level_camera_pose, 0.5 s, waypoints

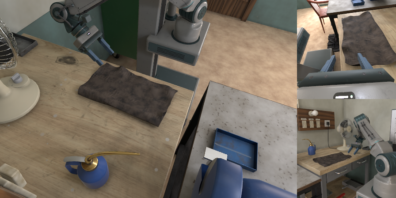R -137 540 620, 69 64 -33, -43 0 -90, 70. Camera 590, 6 79 60, 100 -8 0
R466635405569564467457500410070

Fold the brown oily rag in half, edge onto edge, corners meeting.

R466635404557575468456495410059
